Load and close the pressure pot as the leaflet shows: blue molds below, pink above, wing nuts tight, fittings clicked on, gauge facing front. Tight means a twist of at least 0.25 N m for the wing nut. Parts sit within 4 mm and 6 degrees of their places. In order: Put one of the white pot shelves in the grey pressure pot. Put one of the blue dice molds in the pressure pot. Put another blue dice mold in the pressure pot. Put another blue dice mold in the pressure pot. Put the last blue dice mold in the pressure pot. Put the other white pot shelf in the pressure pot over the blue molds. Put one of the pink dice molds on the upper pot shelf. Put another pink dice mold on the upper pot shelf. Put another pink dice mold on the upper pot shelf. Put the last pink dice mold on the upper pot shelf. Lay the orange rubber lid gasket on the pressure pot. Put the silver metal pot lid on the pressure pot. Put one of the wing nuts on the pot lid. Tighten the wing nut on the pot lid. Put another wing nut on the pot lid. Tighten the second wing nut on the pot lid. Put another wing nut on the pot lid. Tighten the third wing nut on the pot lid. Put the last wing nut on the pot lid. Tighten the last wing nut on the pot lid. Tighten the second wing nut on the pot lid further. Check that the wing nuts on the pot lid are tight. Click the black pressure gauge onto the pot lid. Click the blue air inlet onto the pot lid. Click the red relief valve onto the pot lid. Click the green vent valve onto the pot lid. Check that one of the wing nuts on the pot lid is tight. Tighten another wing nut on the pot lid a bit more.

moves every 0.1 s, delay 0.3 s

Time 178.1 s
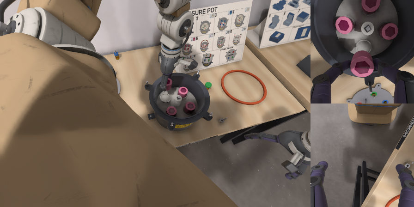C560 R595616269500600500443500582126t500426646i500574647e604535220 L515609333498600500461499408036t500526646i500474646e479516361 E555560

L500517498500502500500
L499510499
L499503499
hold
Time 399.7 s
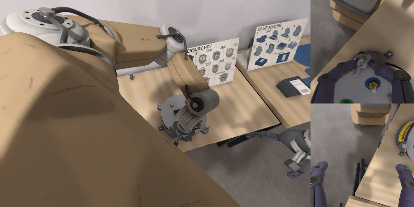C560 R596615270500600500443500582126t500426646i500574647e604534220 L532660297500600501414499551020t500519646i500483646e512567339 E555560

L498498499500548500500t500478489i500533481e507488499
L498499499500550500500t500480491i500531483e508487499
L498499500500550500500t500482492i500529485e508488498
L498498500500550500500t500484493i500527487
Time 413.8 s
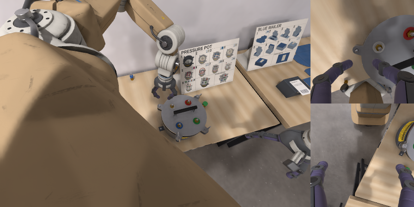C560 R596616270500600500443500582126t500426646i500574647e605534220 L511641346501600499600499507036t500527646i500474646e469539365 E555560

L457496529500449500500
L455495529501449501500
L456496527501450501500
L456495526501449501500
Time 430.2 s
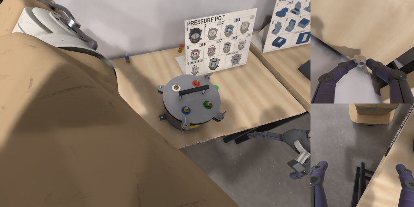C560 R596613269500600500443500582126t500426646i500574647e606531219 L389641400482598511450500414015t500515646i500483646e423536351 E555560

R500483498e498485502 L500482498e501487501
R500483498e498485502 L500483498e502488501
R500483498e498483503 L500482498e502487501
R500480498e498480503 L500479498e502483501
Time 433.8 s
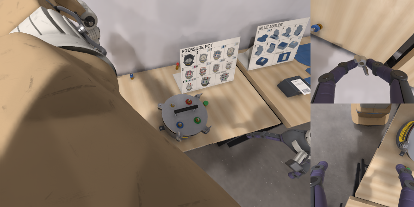C560 R596615269500600500443500582126t500426646i500574647e605533219 L430643391482598512431496428015t500515646i500484646e425531352 E555560

L542500477500510498500
L542501477501509498500
L541501477501509498500
L543501475501510499500
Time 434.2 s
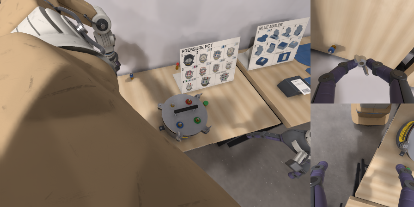C560 R596615269500600500443500582126t500426646i500574647e605533219 L448644382486598515421498439015t500515646i500484646e426535354 E555560

L543500476501510499500
L544500476501510499500e523527508
L543501475501509499500
R499499498 L542502474501508500500
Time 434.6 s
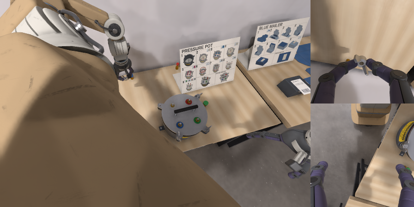C560 R596615269500600500443500582126t500426646i500574647e605533220 L467645373491598518413501451015t500515646i500484646e431545356 E555560

L540504470500506500500e540531505
L539504469500505500500e546523505
L538503467500505501500e553514506
L536502467500504501500e558505505
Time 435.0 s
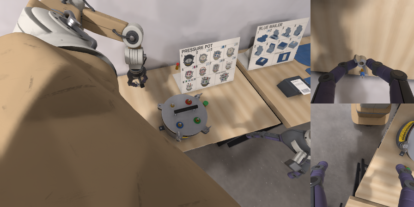C560 R596615269500600500443500582126t500426646i500574647e605533220 L485647362494598520407502462015t500515646i500484646e445557359 E555560

L532501469500503501500e557499503
L528501473500503501500e551497499
L522504478500502501500e540499496
L515508484500502501500e528500495
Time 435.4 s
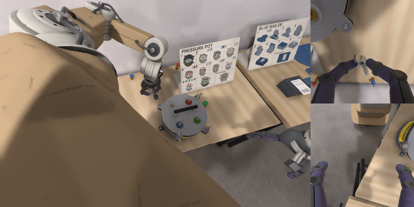C560 R596615269500600500443500582126t500426646i500574647e605533220 L501649349495598520405502469014t500515646i500484646e468561361 E555560

L507510491500501500500e516501496
L502508497t500495498i500508497e506501498
L500504498
Lt500496499i500507498
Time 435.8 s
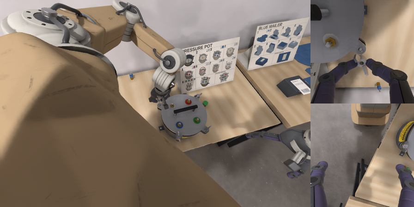C560 R596615270500600500443500582126t500426646i500574647e604533220 L509651342494598520404500472014t500515646i500484646e479561360 E555560

hold
hold
L498499498t500495498
L498501498e503497500
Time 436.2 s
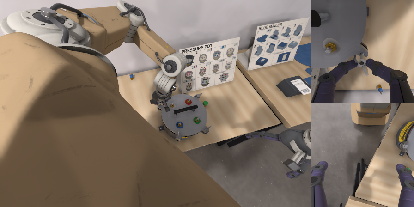C560 R596615270500600500443500582126t500426646i500574647e605533220 L510654341495598520404501472014t500515646i500484646e481561359 E555560

L498502498e505496500
L500502498e505498500
L500503498e503500499
L500503498
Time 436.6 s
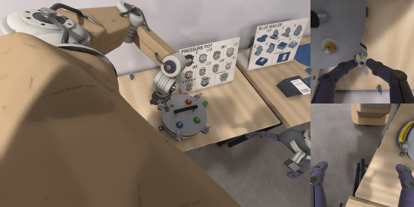C560 R596615270500600500443500582126t500426646i500574647e605533220 L510655341494598520404501472014t500515646i500484646e481561359 E555560

hold
hold
hold
L500499499499500500500
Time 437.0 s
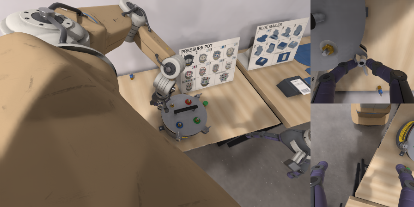C560 R596616270500600500443500582126t500426646i500574647e605534220 L510657341494598520404501472014t500515646i500484646e482561359 E555560

L499500499498500499500
L498500499495500499500
L499499500493500498500
L499499500492500498500
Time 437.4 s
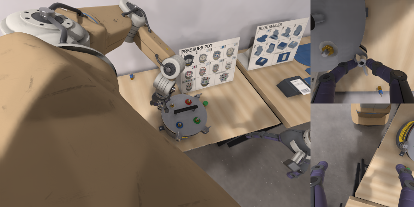C560 R596616270500600500443500582126t500426646i500574647e605534220 L510657341495598519404500472014t500515646i500484646e481561359 E555560

L499499500491500498500
L499498500492500498500i500508497
L499498499493501498500t500496499
L499498499496507498500
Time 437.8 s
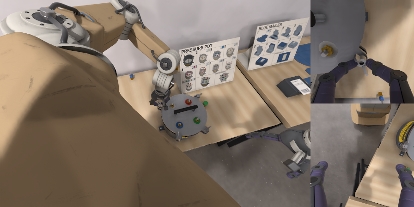C560 R596616270500600500443500582126t500426646i500574647e605533220 L510658341497599511404500471015t500515646i500483647e475559361 E555560

L499498499499514499500t500495498i500509496
L499498499500522500500t500496498i500507497
L499499498500529500500
L499499498500532500500i500509497
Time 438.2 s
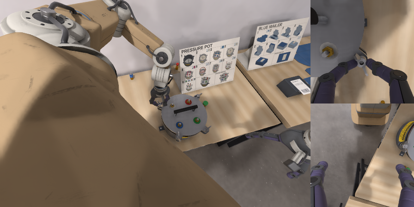C560 R596616269500600500443500582126t500426646i500574647e605533220 L510658341500600501402500478015t500515646i500483647e470558362 E555560

L499498499500533500500t500495498i500510496
L499499499500533500500t500494498i500512496
L499499499500533500500t500493498i500513495e507495501
L499499499500532501500t500492497i500515494
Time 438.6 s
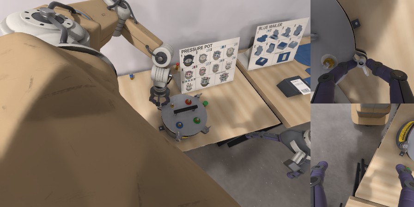C560 R596616269500600500443500582126t500426646i500574647e605533220 L510658341500600501402500521015t500514646i500483646e470557362 E555560

L499499499501531501500t500491497i500516494
L499499499501526500500t500493497i500515494
L499498499500519500500t500492497i500516494
L499498499500510500500
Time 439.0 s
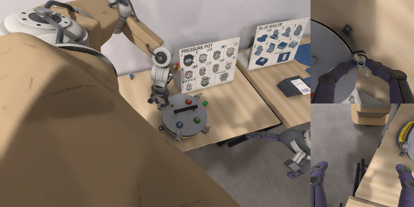C560 R596615269500600500443500582126t500426646i500574647e605533220 L510658342500600500420500560014t500514646i500483646e471555362 E555560

hold
hold
Lt500494498i500512496
L499499499t500498499i500504499
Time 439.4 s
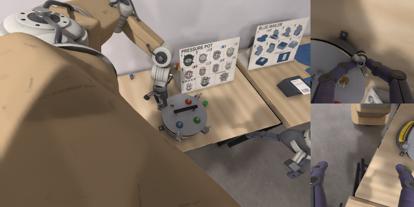C560 R596615270500600500443500582126t500426646i500574647e605533220 L510658342501600500440500580014t500513646i500483646e472554363 E555560

Lt500501500i500499500
Lt500503500i500497500
Lt500505500i500495500
Lt500519500i500483500
Lt500529500i500471499
Li500478500
hold
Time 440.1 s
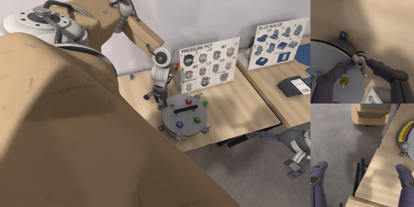C560 R596615270500600500443500582126t500426646i500574647e605533220 L510658342500600501441500580023t500518646i500479647e472555363 E555560

Lt500505500i500497500
hold
hold
L499497498
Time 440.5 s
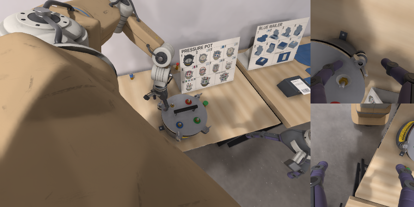C560 R596615270500600500443500582126t500426646i500574647e605533220 L510658342500600501440500580075t500546646i500455647e472555363 E555560

L499496498
L500496498
L500496499
L500496499
L497496502
L494497505
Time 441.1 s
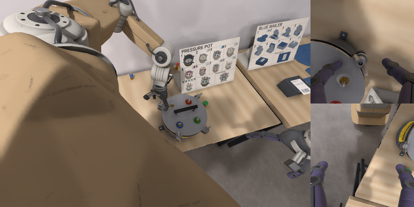C560 R596615270500600500443500582126t500426646i500574647e605533220 L510657342500600501440500580075t500546646i500455647e472554363 E555560

L491498507
L490499506
L490499504
L490498502
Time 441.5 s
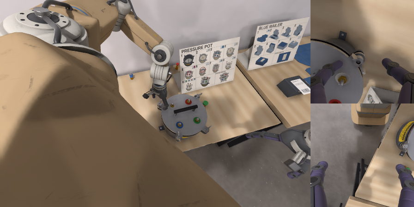C560 R596615270500600500443500582126t500426646i500574647e605533220 L508656344501600501440500580075t500546646i500455647e469553363 E555560

L490498500
L489499499
L488499501
L489499504
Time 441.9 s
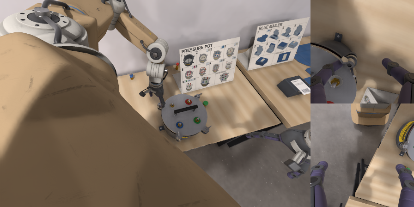C560 R596615269500600500443500582126t500426646i500574647e605533220 L504656346501600501440500580075t500546646i500454647e465552363 E555560

L491499507i500504500
L493499508i500505500
L495499510i500507500
L498499511i500508500
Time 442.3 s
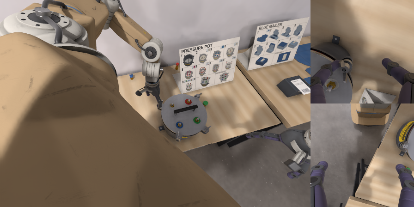C560 R596615270500600500443500582126t500426646i500574647e605533220 L500656347501600501440500580079t500546646i500451646e461552363 E555560

L502499511i500509500
L505498510i500510501
L508498508
L510498506i500506500
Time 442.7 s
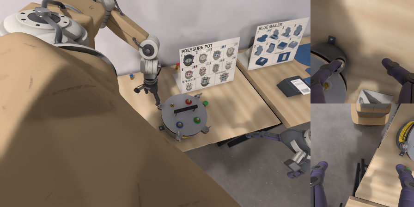C560 R596615270500600500443500582126t500426646i500574647e605533220 L499656352500600500441500581079t500546646i500451646e459551364 E555560

L512498503
L512498501i500502500
L512498498i500499500
L512498496i500498500
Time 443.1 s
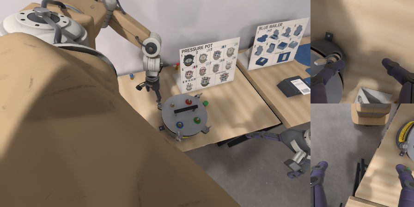C560 R596615270500600500443500582126t500426646i500574647e605533220 L502656355500600500441500581071t500546646i500459647e462551364 E555560

L512499493i500496500e514500500
L510499491i500494500
L506499488i500492500
L503499486i500491500
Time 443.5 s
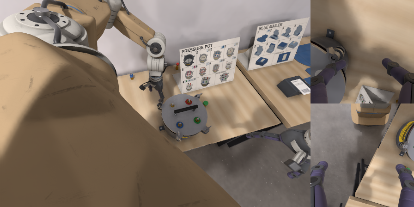C560 R596615270500600500443500582126t500426646i500574647e605533220 L506656354500600500441500581068t500546646i500462646e466551364 E555560

L499498485i500489500
L495499485i500489500
L491499488i500491500
L489499490
